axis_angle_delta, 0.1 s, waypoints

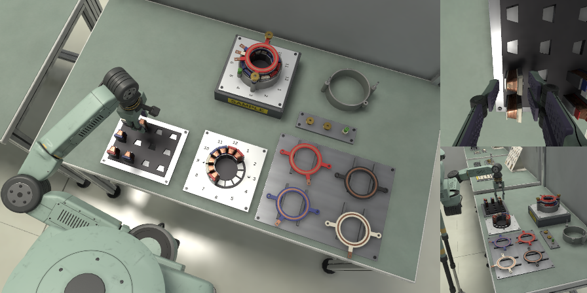R 591 210 80, 0 0 -100, -100 0 0, 42. Base. Camera 243 -183 1193, 30 10 -95, 32 -95 0

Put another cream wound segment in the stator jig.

position: 0.0 0.0 -2.6; rotation: 0.16 -0.09 0.98 0.3
base: 0.0 0.0 0.0
